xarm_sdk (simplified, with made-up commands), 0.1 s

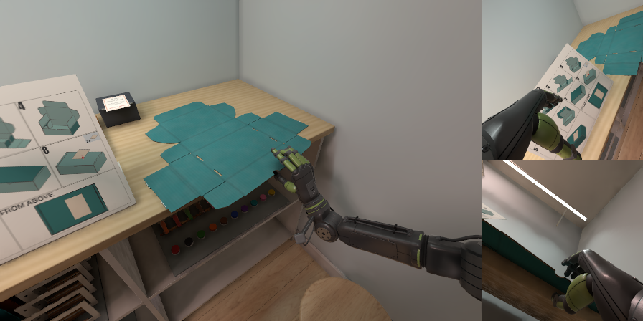R 556 -151 853, 81 58 -2, 1 1 100, 53, tips 15 19 124, 20 98 127, 4 75 125, -12 76 121, -27 90 109. L 299 420 1103, 0 0 -100, -100 0 0, 96, tips 15 12 123, 21 -106 124, 4 -106 125, -13 -107 122, -28 -104 102. Base. Head -6 40. Camera 105 -8 1258, 76 -8 -64, -10 -100 0
right.set_servo_cartesian([556.2, -151.0, 852.9, 90.9, 0.2, 125.6])
right.set_gripper_position(465)
right.move_thumb(14.5, 18.8, 124.0)
right.move_index(20.5, 97.5, 126.7)
right.move_middle(3.7, 75.1, 125.5)
right.move_ring(-12.4, 76.1, 121.0)
right.move_little(-27.5, 90.2, 108.9)
left.set_servo_cartesian([299.0, 419.8, 1102.9, -179.9, -0.2, -89.9])
left.set_gripper_position(850)
left.move_thumb(15.0, 12.0, 123.1)
left.move_index(21.1, -105.6, 124.2)
left.move_middle(3.9, -106.2, 125.3)
left.move_ring(-12.6, -106.9, 121.5)
left.move_little(-28.1, -104.4, 102.2)
base.move(0.0, 0.0, 0.0)
head.move(-5.6, 40.0)

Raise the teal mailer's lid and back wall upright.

right.set_servo_cartesian([561.4, -146.3, 852.5, 90.9, 0.2, 125.6])
right.set_gripper_position(467)
right.move_thumb(14.6, 18.2, 124.1)
right.move_index(21.0, 92.7, 125.8)
right.move_middle(3.9, 76.9, 125.8)
right.move_ring(-12.3, 76.2, 121.0)
right.move_little(-27.5, 81.5, 109.4)
left.set_servo_cartesian([299.0, 420.2, 1102.8, -179.9, -0.2, -89.9])
head.move(-5.7, 40.0)
